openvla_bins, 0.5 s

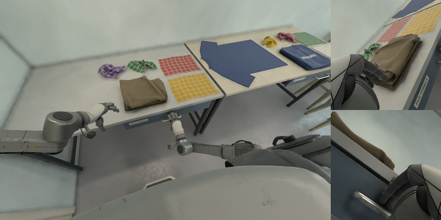R 35 60 881, -25 -42 87, -13 -88 -46, 29, tips 15 28 134, 25 73 135, 6 73 135, -11 73 131. L -277 49 623, 6 44 90, -32 86 -40, 97, tips 9 5 133, 25 -107 135, 6 -107 135, -12 -108 131. Base. Head -17 54. Camera 1469, 0 -58 -82

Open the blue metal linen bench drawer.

128 128 128 128 128 128 42 128 131 128 128 123 128 128 123 128 128 122 128 128 128 128 128 128 128 237 128 128 128 128 128 128 128 128 128 128 128 128 128 128 128 128 128
